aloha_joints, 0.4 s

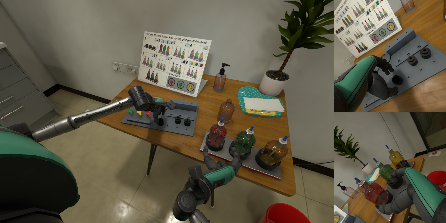R joints 15 9 -69 100 113 92 -13, 434 19 838, 93 27 -25, 28 -96 0, 76, tips 15 1 124, 24 92 125, 6 92 126, -10 40 66, -22 39 60. L joints 26 59 -34 111 31 -65 52, 510 302 809, 0 0 -100, -98 -18 0, 41, tips 15 -19 125, 24 -75 125, 6 -74 125, -10 -40 66, -22 -39 60. Torso joints 248. Base. Head 27 39. Camera 128 39 1303, 61 35 -71, 45 -89 -5
[0.454, 1.033, -0.594, 1.929, 0.536, -1.136, 0.903, 0.42, 0.015, -0.019, 0.125, 0.024, -0.075, 0.125, 0.006, -0.074, 0.125, -0.010, -0.040, 0.066, -0.022, -0.039, 0.060, 0.269, 0.161, -1.197, 1.738, 1.971, 1.599, -0.223, 0.79, 0.015, 0.001, 0.124, 0.024, 0.092, 0.125, 0.006, 0.092, 0.126, -0.010, 0.040, 0.066, -0.022, 0.039, 0.060, 0.248, 0.000, 0.000, 0.000, 0.470, 0.679]

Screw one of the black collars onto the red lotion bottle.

[0.443, 0.984, -0.620, 1.857, 0.485, -1.088, 0.903, 0.42, 0.015, -0.018, 0.125, 0.023, -0.074, 0.125, 0.006, -0.075, 0.125, -0.010, -0.040, 0.067, -0.022, -0.039, 0.059, 0.351, 0.087, -1.145, 1.609, 2.024, 1.534, -0.219, 0.79, 0.015, 0.001, 0.124, 0.023, 0.092, 0.125, 0.006, 0.092, 0.126, -0.010, 0.041, 0.066, -0.021, 0.039, 0.060, 0.248, 0.000, 0.000, 0.000, 0.469, 0.679]
